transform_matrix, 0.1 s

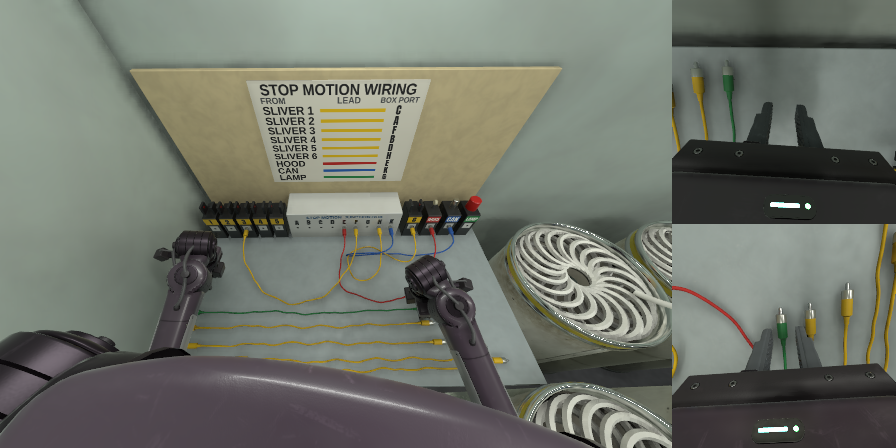R 373 -190 40, 4 -26 -96, -98 -19 1, 27. L 334 429 53, -3 29 -96, 99 11 0, 27. Base. Head 10 52. Camera 127 14 680, 61 11 -79, 17 -98 0
right matrix: 0.186 -0.982 0.039 0.373 -0.946 -0.190 -0.262 -0.190 0.265 0.012 -0.964 0.040; gripper: 0.027
left matrix: -0.106 0.994 -0.032 0.334 0.951 0.111 0.287 0.429 0.289 0.000 -0.957 0.053; gripper: 0.027
base: 0.000 0.000 0.000
head: 0.175 0.906

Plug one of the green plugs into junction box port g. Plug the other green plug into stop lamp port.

right matrix: 0.187 -0.982 0.040 0.373 -0.946 -0.190 -0.262 -0.190 0.265 0.011 -0.964 0.040
left matrix: -0.148 0.988 -0.040 0.290 0.953 0.154 0.260 0.433 0.264 0.000 -0.965 0.046
